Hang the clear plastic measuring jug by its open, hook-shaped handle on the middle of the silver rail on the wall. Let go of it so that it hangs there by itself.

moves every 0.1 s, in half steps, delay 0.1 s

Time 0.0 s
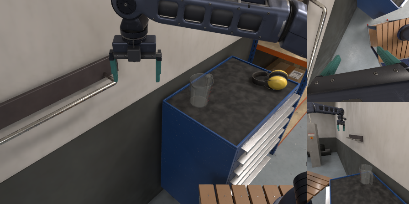C541 R486608402500600500600500498110e605569370

hold
R513508515500502500500
R533520541500504500500
R559536570500508500500
R576546585501510503500
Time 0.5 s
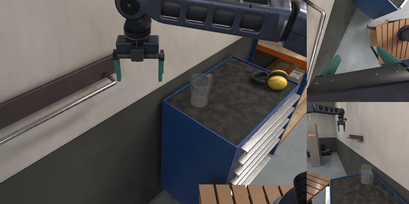C541 R489610406500600500600500496110e607569370

R585554594501514503500
R588556597501514503460
R587558599502514501460
R588558602502512501460
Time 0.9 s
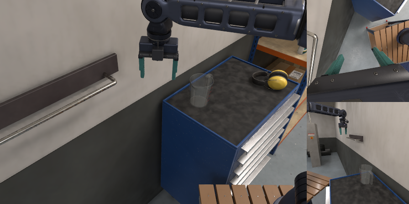C541 R504619422498600500599502488078e617567369

R587556599502512501474
R586556601500512500500
R585556603502512501500
R588558606502514501500
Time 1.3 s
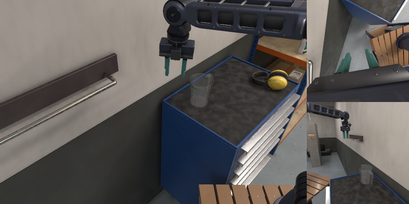C541 R519630440498600501598502481044e623566369

R588558606501514503500
R587558603501514503500
R584556600502512501500
R586558596502512501500
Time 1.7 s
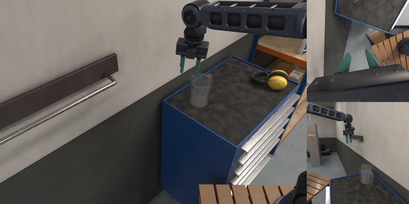C541 R534640458496600501596504473044e625566371

R588560597500512500500
R588560597501512503500
R584564597502512501500
R583568594502514501500
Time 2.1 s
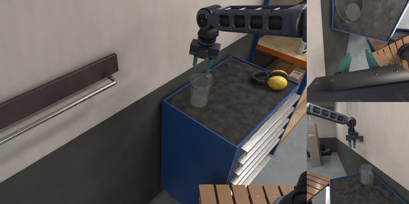C541 R550651476495600502594505466044e624566375

R578574594502514501500
R576582594501514503500e462512550
R571586586501512503500
R565590577500512500500
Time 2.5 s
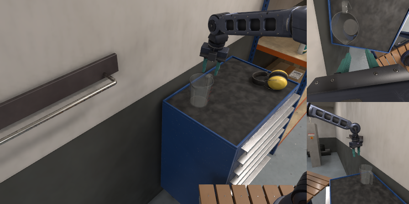C541 R564664492494600502591506458044e619568382

R553584560500508500500
R536576545
R519552525502502501500
R507528512
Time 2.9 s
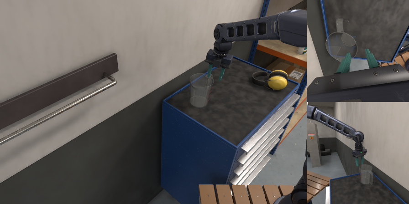C541 R572679503494600502589506454044e613571392

hold
hold
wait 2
R500502500
R498522504
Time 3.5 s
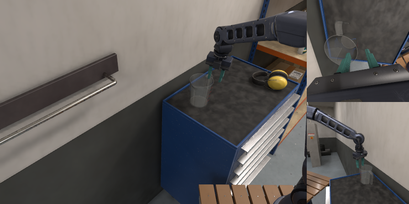C541 R573681504494600503588507454044e611571394

R496542507
R494560508
R495564506
R498560504
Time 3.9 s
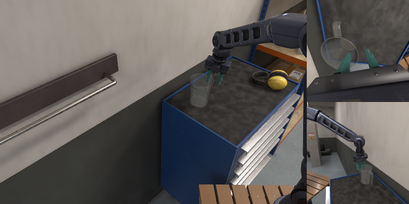C541 R572688505494600503588507454044e609572396

R501552503
R501532503
hold
R500502500
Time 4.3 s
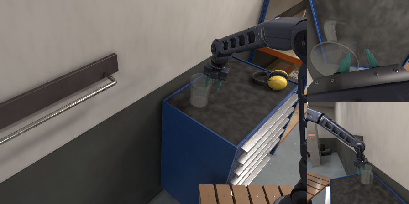C541 R572697506494600503588507454044e606574400

R501500498500500500460
R501500498500500500460
R500500500500500500460
R500500500500500500460
R500500500500500500479
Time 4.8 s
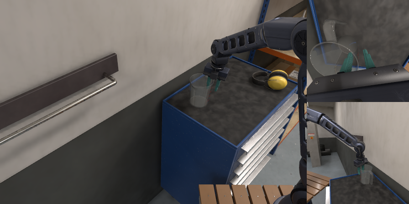C541 R572697505494600503588507454021e606574401

hold
R500496500
R500474500
R499448502
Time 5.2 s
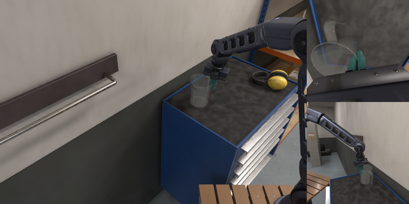C541 R572697505494600503588507454003e606574401

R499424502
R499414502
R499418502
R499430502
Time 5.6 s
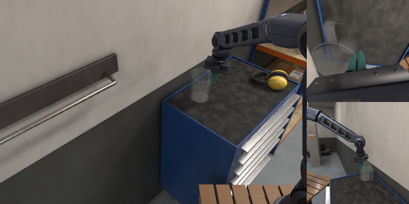C541 R572686506494600503588506454003e609573397

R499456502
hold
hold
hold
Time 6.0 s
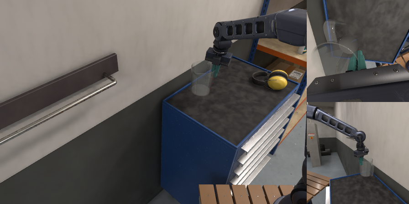C541 R572677506494600503588506454003e612571394

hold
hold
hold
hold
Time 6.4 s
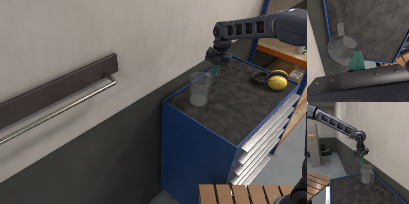C541 R572677506494600503588507454000e612571394

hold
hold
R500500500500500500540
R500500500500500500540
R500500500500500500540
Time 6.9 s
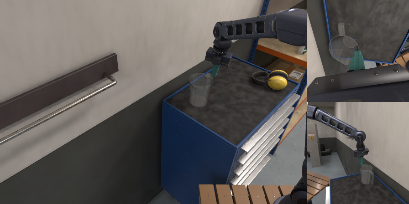C541 R572677506494600503588507454000e612571394

R500500500500500500540
R500500500500500500521
hold
R500512500
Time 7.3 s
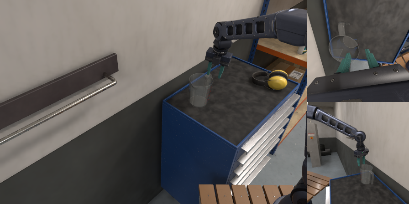C541 R572677506494600503588507454044e612571394

R500538500500498500500
R501564503500496500500
R500578504500494500500
R500578504e472514529
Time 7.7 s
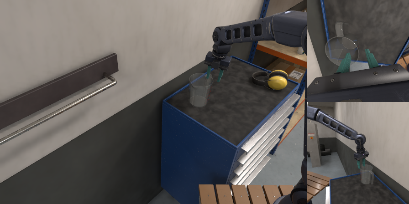C541 R572684506494600503589507455044e610572396

R498570504e471514526
R497554501
R498530499
R500512500
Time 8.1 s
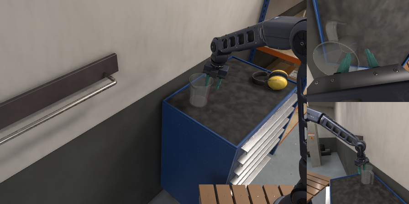C541 R572696507494600503590507456044e606574401

hold
R500500500500498500460
R500498500500498500460
R500498500500500500460
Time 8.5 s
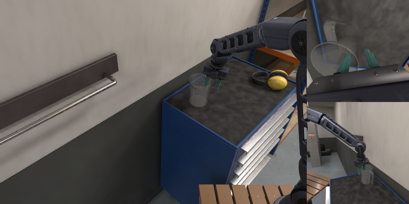C541 R572697507494600503590507457044e605575401

hold
hold
R500500500500500500473
hold
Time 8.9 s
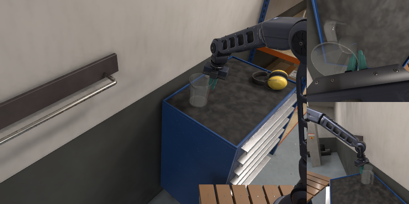C541 R572696507494600503590507456004e605575401

hold
R500490500
R500466500
R500440500
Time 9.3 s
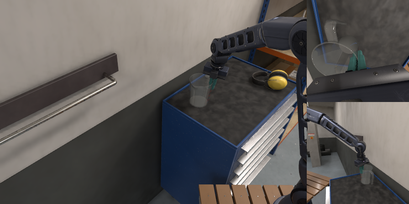C541 R572696507494600503590506456003e605575401

R501418498
R501414498
R501418498
R500440500
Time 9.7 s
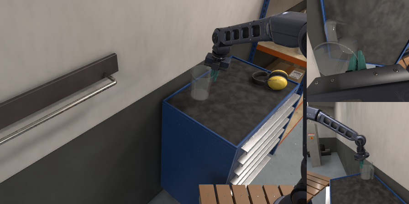C541 R572682506494600503590506457003e609573397

R500466500
R499488502
hold
hold
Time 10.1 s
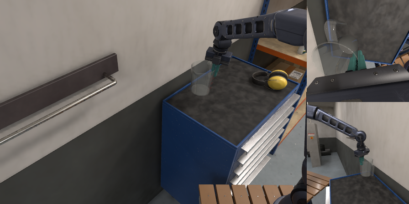C541 R572676507494600503590506457003e611572395

R488486470502490501500
R477474437502482501500
R461458398502472501500
R452454385503468499500
R440450372503464499500
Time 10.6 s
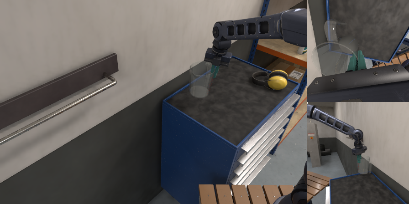C541 R569673498494600503593507465003e615569388

R433450373504462500500
R427448372507462504500
R424450373510464507500
R416452376513464511500
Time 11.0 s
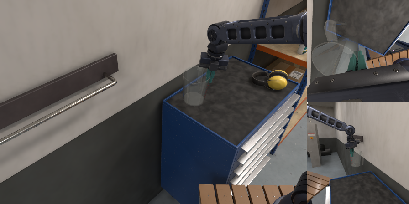C541 R557665476493600505599507487003e626566374

R409458381516464512500
R407458385520464514500
R407458387523464516500
R406456389525464517500
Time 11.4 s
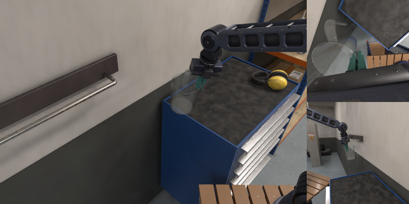C541 R542657454485598512599514510003e636565363

R400458390527466518500e546502474
R398460391530466517500
R397462393531468518500
R396464395532468516500
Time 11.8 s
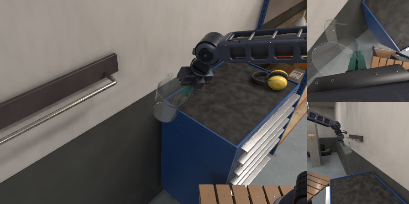C541 R525649435472593523592519533003e645565358

R394460398535468515500
R390458398534470512500
R389456400534472512500
R388458402533472510500
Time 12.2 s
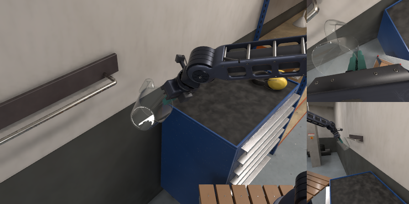C541 R506643417459584535582517554003e645566356

R387456404534472508500
R384458409533474505500
R381454412531476504500
R379456416529476501500
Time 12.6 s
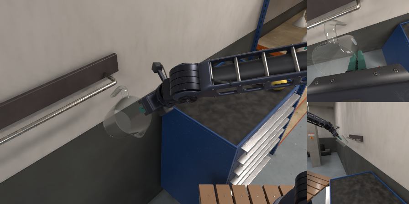C541 R486635400449574544571508570003e637565357

R379456416526476497500
R379462420523478494500
R383468431521482495500
R398480445513488495500
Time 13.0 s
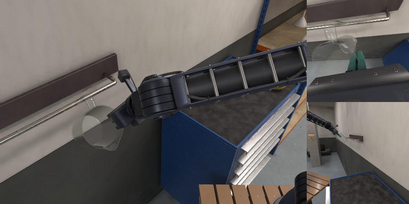C541 R465628385443567548561494579003e621566362

R418486462e421516510
R451494478
hold
hold
